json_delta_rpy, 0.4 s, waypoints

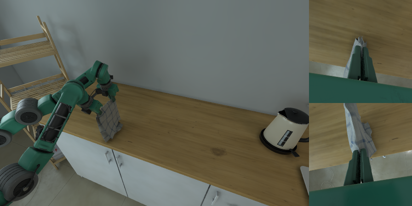R 566 207 1056, 30 28 -91, 69 -73 0, 4. L 661 296 1048, 14 14 -98, 68 -73 -1, 4. Base. Camera 580 -512 1655, 31 71 -63, 91 -42 -3

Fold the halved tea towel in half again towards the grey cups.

{"right": {"position": {"x": -1.1, "y": 0.6, "z": 0.0}, "rotation": {"roll": 0.1, "pitch": 0.0, "yaw": -0.1}, "grip": 0.00}, "left": {"position": {"x": -0.8, "y": -0.1, "z": -0.3}, "rotation": {"roll": -0.2, "pitch": -0.3, "yaw": -0.1}, "grip": 0.00}, "base": {"forward": 0.3, "left": 0.4, "turn_left": 0.0}}
